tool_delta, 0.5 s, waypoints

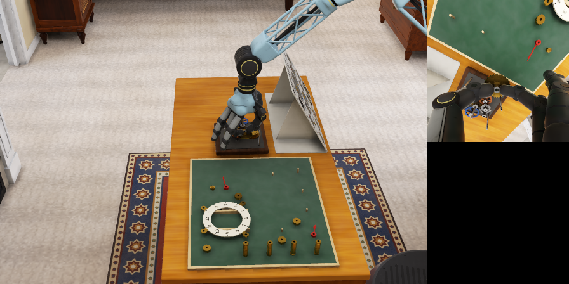R 97 1068 1446, -2 100 -1, -87 -2 -49, 9, tips 0 -19 158, 30 101 174, 0 13 160, -30 100 174. Camera 1205, -1 61 79, 100 1 0

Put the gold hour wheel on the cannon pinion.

R383432494500500485491t500503499i500500500m500496498r500500500
